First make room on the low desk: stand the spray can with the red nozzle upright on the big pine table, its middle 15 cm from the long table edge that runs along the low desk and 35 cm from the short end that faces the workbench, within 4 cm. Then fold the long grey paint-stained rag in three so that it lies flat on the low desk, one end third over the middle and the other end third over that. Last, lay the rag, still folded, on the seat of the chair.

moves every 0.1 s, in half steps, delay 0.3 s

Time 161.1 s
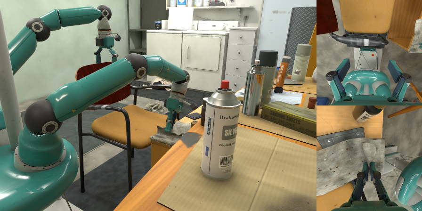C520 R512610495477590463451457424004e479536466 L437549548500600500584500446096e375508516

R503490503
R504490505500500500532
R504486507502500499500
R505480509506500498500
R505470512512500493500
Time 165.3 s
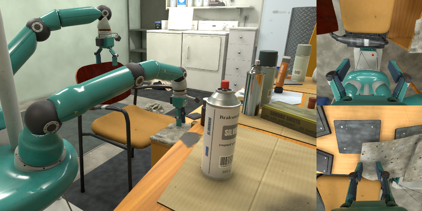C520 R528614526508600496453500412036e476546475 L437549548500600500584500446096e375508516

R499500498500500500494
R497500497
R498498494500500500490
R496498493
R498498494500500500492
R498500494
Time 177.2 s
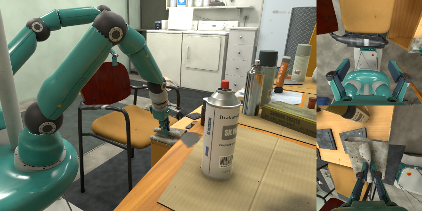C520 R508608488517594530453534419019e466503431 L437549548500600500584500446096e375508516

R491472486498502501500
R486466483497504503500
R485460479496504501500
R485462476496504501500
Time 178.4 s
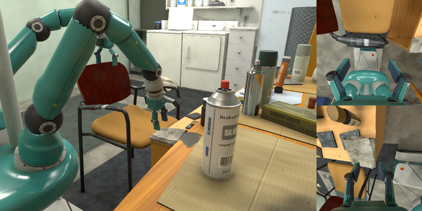C520 R503596480515596525450529419050e456496423 L437549548500600500584500446096e375508516

hold
R500496500
hold
R500496500
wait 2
R500502500498500501500
R501508502
R501516502494500502500
R501524502493500504500
R503530503492498506500
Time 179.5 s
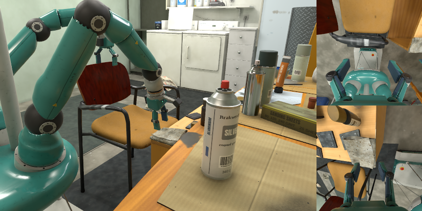C520 R503596480515596524450528418050e457497424 L437549548500600500584500446096e375508516

R504532502491498505500
R505534503491498505500
R502534506491498505500
R503530503493500504500
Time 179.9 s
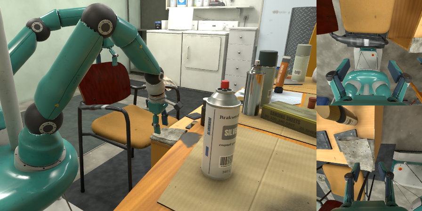C520 R504603481511597519450522417050e462500428 L437549548500600500584500446096e375508516

R501526502
R501518502497500503500
R500512500
R500510500
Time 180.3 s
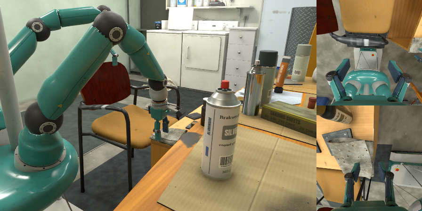C520 R505610482508599513449516415050e467504433 L437549548500600500584500446096e375508516

R499508498
R497506500
R497504500500500500495
R500500500
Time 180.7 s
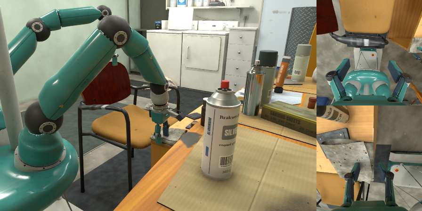C520 R505614482507599512449514415050e469506435 L437549548500600500584500446096e375508516

R501496502500500500490
R501496504498500501500
R501496504498500501496
R504496505498500501500
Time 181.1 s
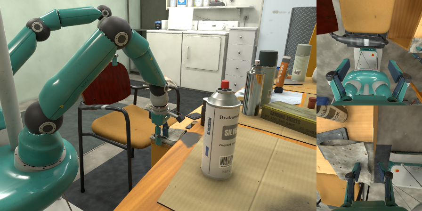C520 R505615482507599512449515415044e469506435 L437549548500600500584500446096e375508516

R503498503
hold
hold
hold
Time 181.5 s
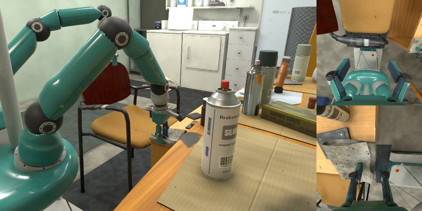C520 R505614483507599512449513415036e469507436 L437549548500600500584500446096e375508516

R501498502503500497495
R503498503508500494490
R501498504510500494500
R500498503509500495490
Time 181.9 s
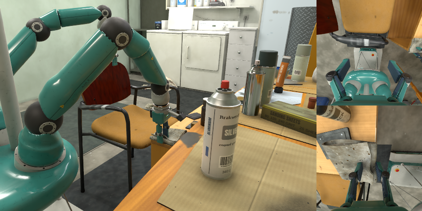C520 R506614484507599512449514415035e469507436 L437549548500600500584500446096e375508516

R501498502509500495500
R501498502509500495497
R503496503509500495500
R504496505507500496493
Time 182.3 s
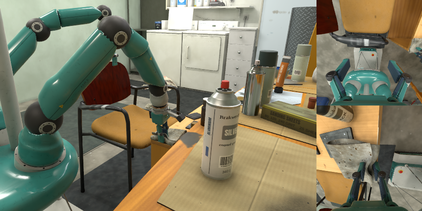C520 R506614485511598519450522416020e468506434 L437549548500600500584500446096e375508516

R504496505
hold
R500496503
hold
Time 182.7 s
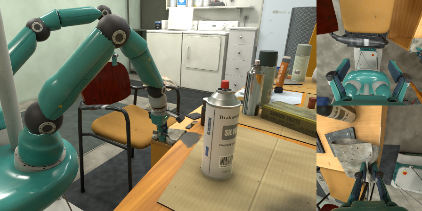C520 R507614485514596524451528418011e468505433 L437549548500600500584500446096e375508516

R500498500500500500495
R500498500500500500495
R500498500500500500495
hold
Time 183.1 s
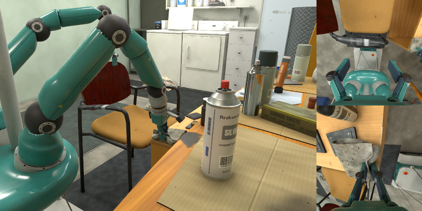C520 R507614486514596524451528418010e468505433 L437549548500600500584500446096e375508516

hold
hold
R500494500 L500494500
R500484500e499488498 L500482500e500488500
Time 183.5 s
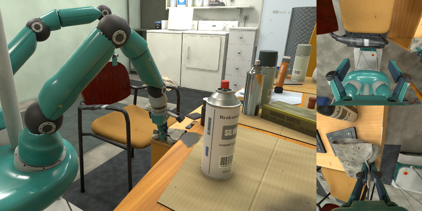C520 R507614486514596524451528418008e468505433 L437549548500600500584500446096e375508516

R500470500e500472500 L499468498e500470500
R499454498e499458498 L500454497e500460500
R499444498e495452497 L500446497e504460499
R500446500e495454497 L500446500e504460499
R500452500e499456498 L500450500e503460500
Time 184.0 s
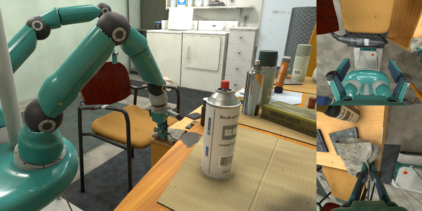C520 R507609486514596524451528418008e468500433 L437545548500600500584500446096e375503515

R500456500502500499500e500458500 L500456500e500458500
R500454500e499458498 L499456498e500458500
R499456498e500460500 L499456498e498458501
R499456498e500460500 L499456498e498458501
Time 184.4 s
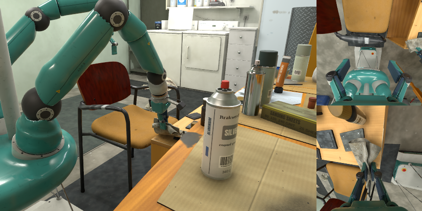C520 R507599486514596524451528418008e467490432 L437534548500600500584500446096e376494515

R502458499e501460502 L500458500e500458500
R502456499e501460502 L500456500e498458501
R499462498e505462503 L500462500e496454501
R499476498e505472503 L499476498e493464501
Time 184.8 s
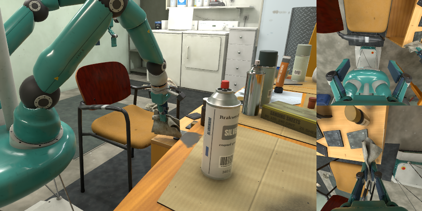C520 R507590486515596525451529418008e467481432 L437525547500600500584500446096e375485515

hold
hold
hold
hold
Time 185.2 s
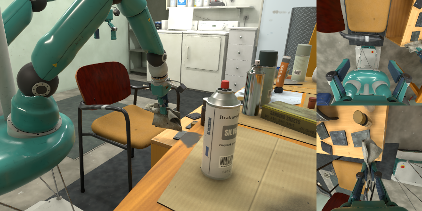C520 R507584486515596525451529418008e468475433 L437519547500600500584500446096e375478516

hold
hold
hold
R498494510
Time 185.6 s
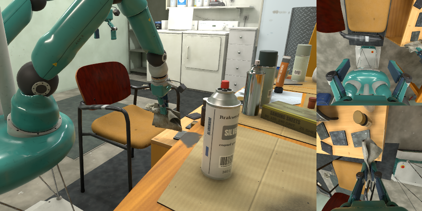C520 R507584486515596525451529418008e468475433 L437519548500600500584500446096e375478516

R494492521
R490490532
R488490541502500499500
R487492553503500497500
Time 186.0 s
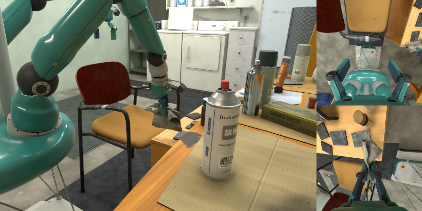C520 R507584487515596525451529418008e468475434 L437519547500600500584500446096e375478516

R486494561
R486496564506500498500
R488498564507500496500
R488498564507500496500
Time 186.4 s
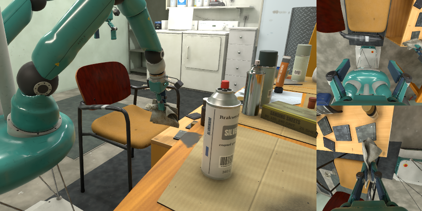C520 R504583497515596525451530418008e468477440 L437519547500600500584500446096e375478516

R488498564506500498500
R487498563506500498500
R487498563506500495500
R487500563506500495500
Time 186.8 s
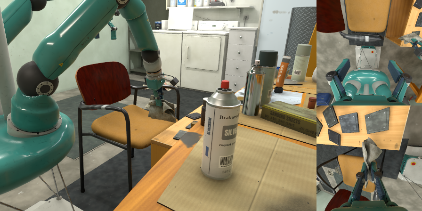C520 R501583511517594529451533419008e468479448 L437519548500600500584500446096e375478516

R486502561506500498500
R486504561506500498500
R486506561507500496500
R484508562507500496500
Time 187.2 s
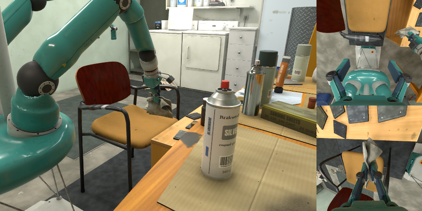C520 R499584525519593532452537420007e467483457 L437519548500600500584500446096e375478516

R484510562506500495500
R484514562505500496500
R482518562506500498500
R485520560507502496500
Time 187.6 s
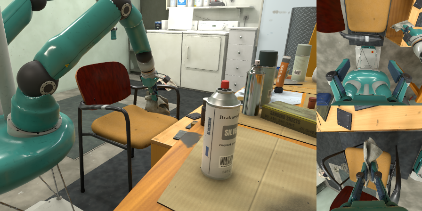C520 R495586539521591535453541422007e465488467 L437519548500600500584500446096e375478516

R485520560507502496500
R483522558506500495500
R483524558506500495500
R486524556507500496500
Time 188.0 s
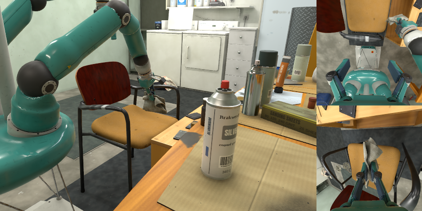C520 R492591552523589538453545424007e463496476 L437519548500600500584500446096e375478516

R487522553507500496500
R487522553507502496500
R485526554506502495500
R485530554506500495500
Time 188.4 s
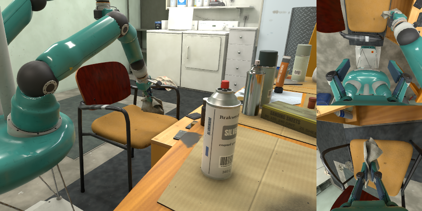C520 R488598565525587541454549426007e460505485 L437519548500600500584500446096e375478516

R487532553509500495500
R488532551509502495500
R488534549507502496500
R488534541506500495500
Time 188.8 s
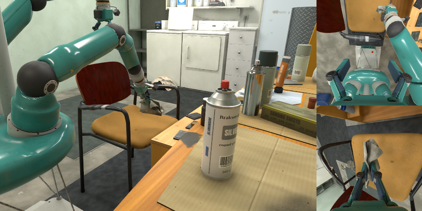C520 R485605577528585544455553428007e456516493 L437519548500600500584500446096e375478516

R490530535506500495500
R495522528506500498500
R498514520506500498500
R501506510
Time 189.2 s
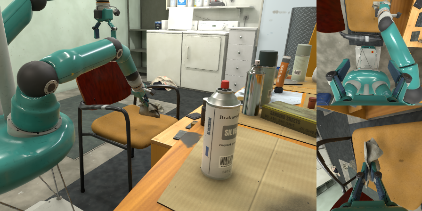C520 R482613586531582548456557431007e451529499 L437520548500600500584500446096e375478516

hold
hold
hold
hold
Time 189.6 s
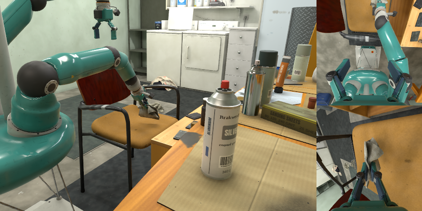C520 R482617590532581550456559432007e449534500 L437520548500600500584500446096e375478516

hold
hold
hold
hold
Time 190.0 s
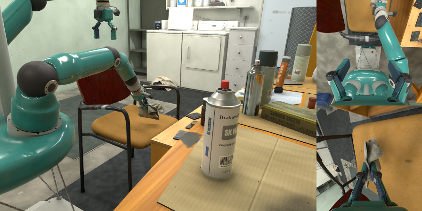C520 R482617590532581550456559432007e449534500 L437520548500600500584500446096e375478516

hold
hold
hold
hold
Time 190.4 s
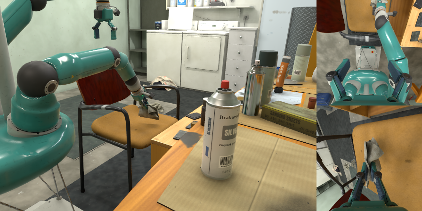C520 R482617590532581550456559432007e450534500 L437520548500600500584500446096e375478516

R500498500
R501510504502500499500
R501524507503500497500
R499532506505500496500
R498532504507500496500
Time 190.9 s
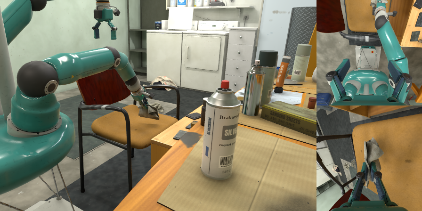C520 R482618590532581550456559432007e449535500 L437519548500600500584500446096e375478516

R497530503
R496528501503500497500
R495516497
R496502493500500500500
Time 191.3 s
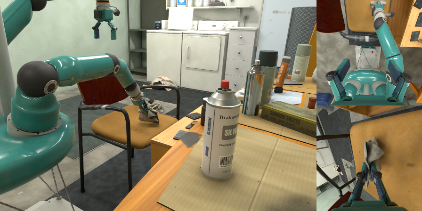C520 R482626591533578552457562434007e448543500 L437519548500600500584500446096e375478516

R494496490497500503500
R490498485494500505500
R487500482493500504500
R486502477491500505500
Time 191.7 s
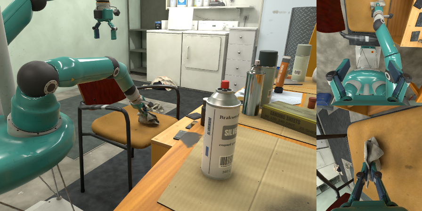C520 R481628590533579552457561434007e448543500 L437519548500600500584500446096e375478516

R484504477491500505500
R484504477492500506500
R484506477491500508500
R485506479488500507500
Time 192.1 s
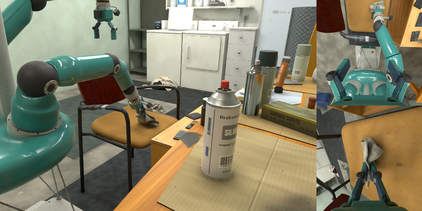C520 R478629585530583547455556430007e449540500 L437519548500600500584500446096e375478516

R485506479488500507500
R485508479490500506500
R488510479490500506500
R486512480490500506500
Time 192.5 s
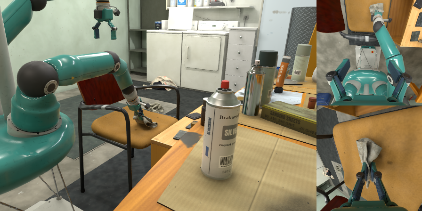C520 R474632581526588540452548426007e449538500 L437520548500600500584500446096e375478516

R485512482490500506500
R483512480489500509500
R486514483491500508500
R490516485490500506500
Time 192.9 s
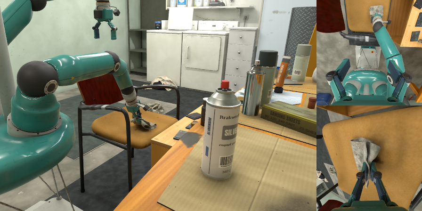C520 R472635577522592533450540423007e449539500 L437520548500600500584500446096e375478516

R491514486491500505500
R493512488493500504500
R494510490495500504500
R495508494497500503500
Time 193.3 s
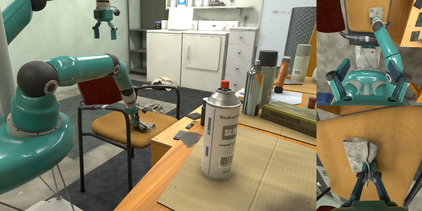C520 R469639574517595527449532420007e448542500 L437520548500600500584500446096e375478516

hold
hold
hold
R498496494498500501511
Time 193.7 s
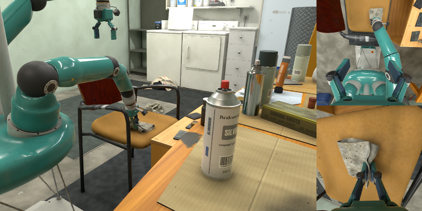C520 R468641572516596525448529420007e448544500 L437520548500600500584500446096e375478516

R495498491497500503523
R494498490494500502500
R493496488493500504534
R491494486494500505500
R494492487495500504523
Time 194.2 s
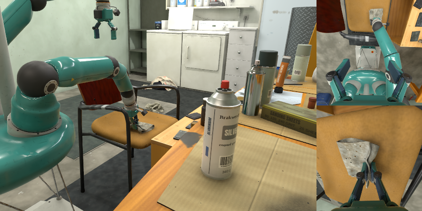C520 R468642571515596523448528419016e448543500 L437519548500600500584500446096e375478516

R493492488495500504500
R492490491497500503511
R495484494498500501500
R498478494
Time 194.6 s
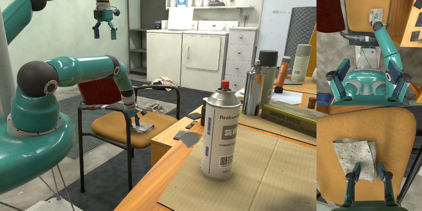C520 R466641569512597519447523418057e449542500 L437519548500600500584500446096e375478516

R498478494500500500503
R497476497500500500509
R499468498
R501460494502500499506
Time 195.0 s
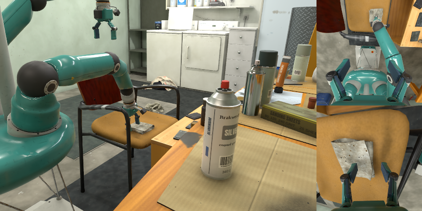C520 R465638567511598518447521418066e449537500 L437519548500600500584500446096e375478516

R503452495
R503448495502500499504
R506448495
R509448495502500499503
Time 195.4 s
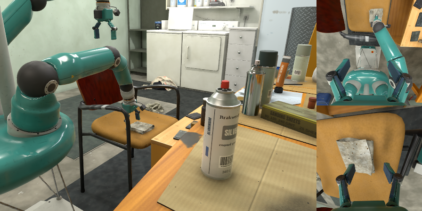C520 R465632567512597519447522418080e450530499 L437520548500600500584500446096e375478516

R512448490
R517448486502500499503
R520450483502500499500
R521452485502500499500
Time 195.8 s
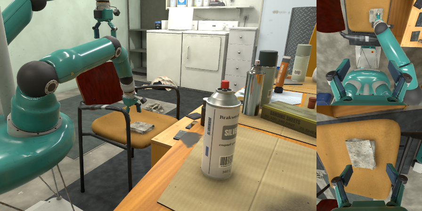C520 R467621566513597520447524418088e452520496 L437520548500600500584500446096e375478516

R521456485
R521464485500500500504
R515472487
R509480490502500499500
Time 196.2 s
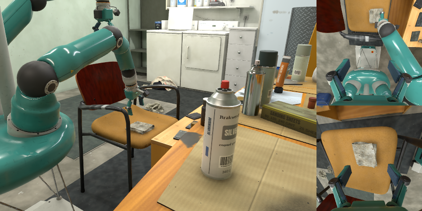C520 R471611563514597522448526419092e455511492 L437520548500600500584500446096e375478516

R505486493
hold
hold
hold
